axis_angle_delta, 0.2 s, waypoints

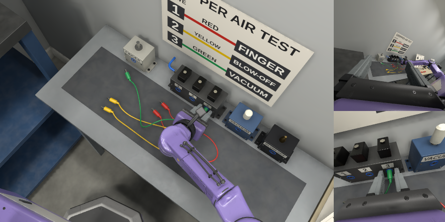R 608 -237 55, 81 -18 -56, -21 -98 0, 30. L 322 458 366, 72 -69 -7, -64 -71 30, 94. Camera 206 -293 1010, 34 16 -93, 42 -91 0

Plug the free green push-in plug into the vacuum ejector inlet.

right position: -0.7 0.2 0.6; rotation: -0.02 -1.00 -0.03 0.8
left position: 0.0 0.0 0.0
